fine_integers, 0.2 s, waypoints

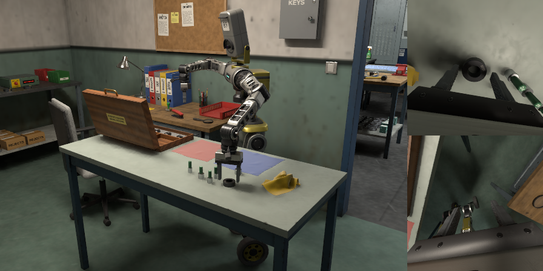R 358 -297 172, 0 1 -100, -9 -100 -1, 68. L 243 716 32, 0 0 -100, 89 -46 0, 70. Base. Camera 518 2114 680, -11 -95 -30, -99 12 -1
35812,-29699,17192,-31322,1339,-72,6831,24323,71618,3228,-26798,-16366,13,7041,0,0,0

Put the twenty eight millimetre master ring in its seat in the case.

35794,-29715,17194,-31321,1342,-74,6831,24266,71699,2528,-26784,-16366,-20,7041,-2,0,-1
